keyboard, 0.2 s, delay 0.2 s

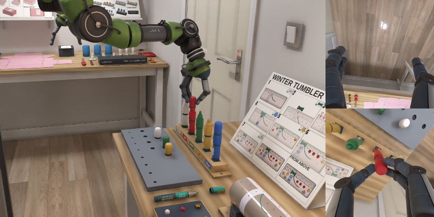R 118 367 1152, -7 100 6, -80 -9 60, 14, tips 0 -15 144, 12 16 146, -12 15 146. L -518 281 1857, 0 100 0, -93 0 -36, 126, tips 0 75 145, 12 -74 147, -12 -74 147. Base. Camera 519, 1 33 94, 100 -2 0

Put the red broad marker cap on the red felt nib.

R> f3 x14
